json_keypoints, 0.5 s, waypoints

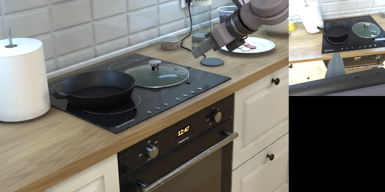R 283 -472 1154, -3 -81 -59, -99 -5 11, 0. Camera 1240 283 1537, -65 -65 -38, -70 72 -4
{"arm": {"points": [286.7, -375.1, 1224.3, 293.4, -471.5, 1152.4, 273.5, -472.4, 1154.7]}}

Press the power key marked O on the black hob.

{"arm": {"points": [273.5, -494.6, 1172.3, 272.6, -575.4, 1083.0, 252.4, -573.4, 1083.7]}}
